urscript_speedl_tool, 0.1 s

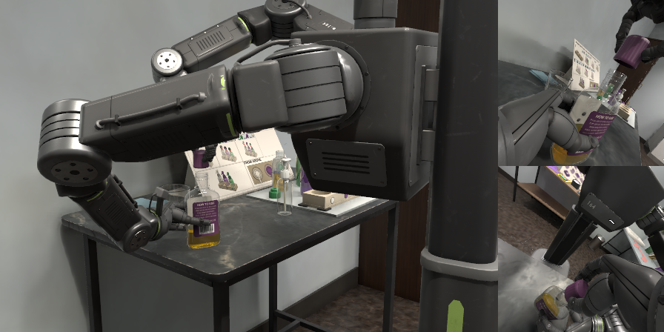R -100 195 1063, 2 100 5, 63 3 -78, 26, tips 13 21 104, 20 58 105, 5 60 105, -8 36 47, -18 35 43. L -106 332 1062, 87 30 39, 37 11 -92, 38, tips 15 -11 105, 18 -63 106, 3 -61 106, -11 -60 102, -22 -57 92. Base. Camera 397, 0 20 98, 100 1 0

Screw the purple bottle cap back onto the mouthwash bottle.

speedl(in_tool([0.006, 0.007, 0.029, -0.05, 0.05, 0.00]), a=5) # right
rq_move(219) # right
set_thumb([0.000, 0.000, 0.000]) # right
set_index([0.000, 0.000, 0.000]) # right
set_middle([0.000, 0.000, 0.000]) # right
set_ring([0.000, 0.000, 0.000]) # right
set_little([0.000, 0.000, 0.000]) # right
speedl(in_tool([0.000, 0.000, 0.000, 0.00, 0.00, 0.00]), a=5) # left
rq_move(181) # left
set_thumb([0.000, 0.000, 0.000]) # left
set_index([0.000, 0.000, 0.000]) # left
set_middle([0.000, 0.000, 0.000]) # left
set_ring([0.000, 0.000, 0.000]) # left
set_little([0.000, 0.000, 0.000]) # left
set_base([0.000, 0.000, 0.00])
